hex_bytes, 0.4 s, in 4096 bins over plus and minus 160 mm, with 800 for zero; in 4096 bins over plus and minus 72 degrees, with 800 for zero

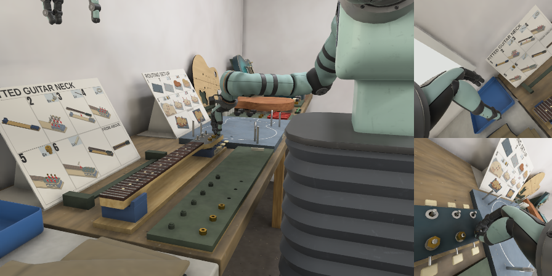R 37 271 1194, -1 100 -2, -36 1 93, 0, tips 12 33 104, 19 43 105, 5 46 104. L -227 -60 631, 0 100 0, 94 0 -34, 70, tips 12 2 105, 18 -80 105, 3 -81 105. Base. Camera 329, 0 24 97, 100 0 0

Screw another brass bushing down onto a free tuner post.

7FD7FE8017FF802B97FFF7FD7E78057FC81080C80081C8107FB7FE802800800800224800800800800800800800800800800800800
